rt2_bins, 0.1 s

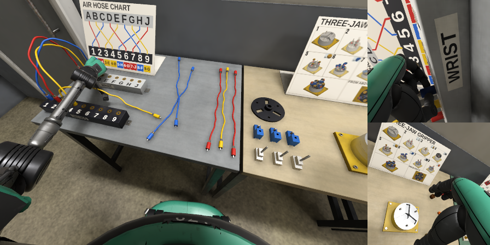R 297 -500 422, 1 0 -100, 86 -51 1, 96, tips 15 -12 123, 21 106 124, 4 106 125, -13 107 122, -28 104 102. L 697 512 51, 43 79 -44, -89 46 -4, 2, tips 16 -35 106, 18 -58 109, 6 -45 62, -10 -43 56, -22 -42 51. Base. Head 5 48. Camera 127 7 473, 57 6 -82, 8 -100 -1

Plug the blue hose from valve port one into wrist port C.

0 128 128 128 128 128 128 0 128 128 128 128 128 128 128 128 128 128 128 128 128 128 128 128 128 128 128 128 128 255 128 128 128 128 128 128 128 128 128 128 128 128 128 128 128 128 128 128 128 128
